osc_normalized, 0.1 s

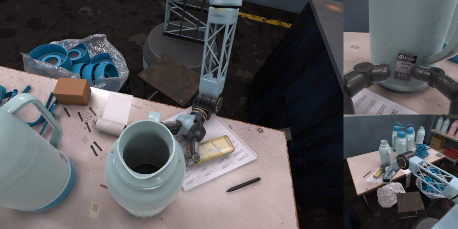R 1046 55 670, 92 -40 -1, -39 -92 7, 28, tips 0 -27 158, 30 125 157, 0 24 161, -30 125 157. Camera 1231 33 1237, -52 0 -85, -19 97 12

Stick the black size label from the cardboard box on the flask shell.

[0.008, -0.006, -0.001, 0.000, 0.000, 0.000, 0.63, 0.000, 0.000, 0.000, 0.000, 0.000, 0.000, 0.000, 0.000, 0.000, 0.000, 0.000, 0.000]
